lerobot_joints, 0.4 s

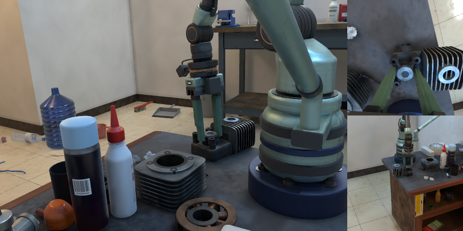R joints 19 8 146 33 -171, 215 -74 57, -11 4 -99, -46 -89 2, 38. Camera -97 548 314, 53 -80 -29, -84 -54 -5
{"j1.pos": 19.0, "j2.pos": 7.6, "j3.pos": 145.8, "j4.pos": 33.2, "j5.pos": -171.3, "grip.pos": 48}

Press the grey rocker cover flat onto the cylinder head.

{"j1.pos": 19.4, "j2.pos": 9.6, "j3.pos": 145.7, "j4.pos": 31.7, "j5.pos": -171.9, "grip.pos": 40}
